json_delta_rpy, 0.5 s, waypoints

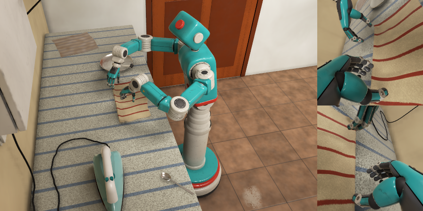R 457 -45 63, 0 1 -100, 64 76 1, 40, tips 10 6 82, 14 56 83, 3 56 83, -8 56 80, -18 55 73. L 408 81 64, 0 0 -100, -66 75 0, 40, tips 10 -6 82, 14 -55 82, 3 -56 82, -8 -56 80, -18 -54 73. Camera 531 1180 994, -18 -73 -66, -97 23 1

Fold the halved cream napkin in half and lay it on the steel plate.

{"right": {"position": {"x": 2.5, "y": 57.7, "z": -13.0}, "rotation": {"roll": -0.1, "pitch": 0.1, "yaw": 35.2}, "thumb": {"thumb_x": 0.1, "thumb_y": 0.0, "thumb_z": -0.4}, "index": {"index_x": -0.1, "index_y": -0.2, "index_z": -0.4}, "middle": {"middle_x": 0.2, "middle_y": 0.0, "middle_z": -0.4}, "ring": {"ring_x": -0.2, "ring_y": -0.1, "ring_z": 0.4}, "little": {"little_x": -0.3, "little_y": 1.7, "little_z": -1.2}}, "left": {"position": {"x": -39.8, "y": -61.1, "z": -13.1}, "rotation": {"roll": 0.1, "pitch": 0.0, "yaw": -34.6}, "thumb": {"thumb_x": 0.1, "thumb_y": 0.2, "thumb_z": 0.6}, "index": {"index_x": 0.0, "index_y": -0.7, "index_z": -0.2}, "middle": {"middle_x": 0.1, "middle_y": -0.9, "middle_z": 0.8}, "ring": {"ring_x": 0.6, "ring_y": 0.2, "ring_z": -0.1}, "little": {"little_x": -0.3, "little_y": -1.7, "little_z": -0.9}}}
